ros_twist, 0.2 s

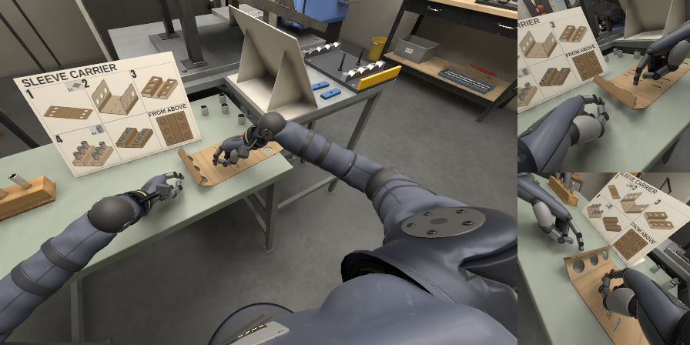R 548 -169 23, -1 15 -99, 85 52 7, 0, tips 33 78 95, 27 101 124, 6 41 64, -10 37 59, -22 37 54. L 529 8 9, 3 -41 -91, -97 19 -12, 0, tips 33 -78 95, 29 -109 121, 5 -40 64, -10 -38 59, -22 -37 55. Base. Camera 117 -37 533, 56 -30 -77, -48 -88 0

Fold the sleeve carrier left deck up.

right_twist: {linear: {x: -0.014, y: -0.095, z: 0.003}, angular: {x: -0.27, y: 0.06, z: -0.54}}
right_gripper: {position: 0.000}
right_thumb: {thumb_x: 0.000, thumb_y: 0.000, thumb_z: 0.000}
right_index: {index_x: 0.003, index_y: 0.017, index_z: -0.006}
right_middle: {middle_x: 0.000, middle_y: 0.000, middle_z: 0.000}
right_ring: {ring_x: 0.000, ring_y: 0.000, ring_z: 0.000}
right_little: {little_x: 0.000, little_y: 0.000, little_z: 0.000}
left_twist: {linear: {x: -0.001, y: -0.013, z: -0.005}, angular: {x: 0.00, y: 0.00, z: 0.00}}
left_gripper: {position: 0.000}
left_thumb: {thumb_x: 0.000, thumb_y: 0.000, thumb_z: 0.000}
left_index: {index_x: 0.000, index_y: 0.000, index_z: 0.000}
left_middle: {middle_x: 0.000, middle_y: 0.000, middle_z: 0.000}
left_ring: {ring_x: 0.000, ring_y: 0.000, ring_z: 0.000}
left_little: {little_x: 0.000, little_y: 0.000, little_z: 0.000}
cmd_vel: {linear: {x: 0.000, y: 0.000}, angular: {z: 0.00}}
